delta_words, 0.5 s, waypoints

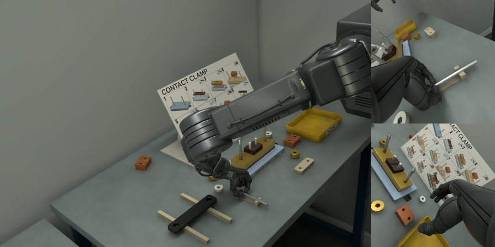R 323 670 1289, -3 100 2, -91 -3 41, 55, tips 13 5 105, 20 73 105, 5 73 106, -9 34 55, -18 33 50. L 86 818 1013, 15 98 -14, -70 0 -72, 1, tips 15 -29 91, 15 -47 92, 5 -38 53, -8 -35 47, -18 -35 43. Base. Camera 832, -5 48 88, 99 11 0

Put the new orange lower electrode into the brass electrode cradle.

R up 1 tipaway 0 open 1t500500500i500501500m500501500r500500499l500500500 L up 16 open 12t500508500i499489500m500501508r500501507l500502503 B500500500
